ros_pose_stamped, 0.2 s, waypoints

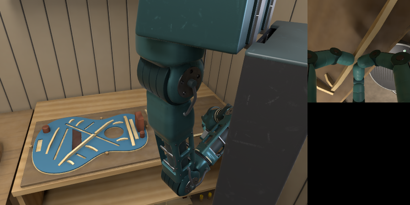R 103 -384 49, 29 -23 -93, -73 58 -37, 4, tips 0 -17 136, 6 4 136, -6 4 136. Base. Camera -124 366 665, 47 -71 -52, -83 -56 0
pose: {position: {x: 0.1033, y: -0.3844, z: 0.0487}, orientation: {x: -0.426, y: 0.885, z: -0.170, w: 0.081}}
gripper: {position: 0.0043}
thumb: {thumb_x: 0.0000, thumb_y: -0.0168, thumb_z: 0.1362}
index: {index_x: 0.0062, index_y: 0.0036, index_z: 0.1362}
middle: {middle_x: -0.0064, middle_y: 0.0037, middle_z: 0.1357}
base: {forward: 0.0000, left: 0.0000, turn_left: 0.000}

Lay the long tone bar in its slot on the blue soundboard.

pose: {position: {x: 0.1308, y: -0.3657, z: 0.0745}, orientation: {x: -0.461, y: 0.870, z: -0.156, w: 0.083}}
gripper: {position: 0.0000}
thumb: {thumb_x: 0.0000, thumb_y: -0.0100, thumb_z: 0.1325}
index: {index_x: -0.0009, index_y: -0.0009, index_z: 0.1298}
middle: {middle_x: 0.0014, middle_y: -0.0012, middle_z: 0.1295}
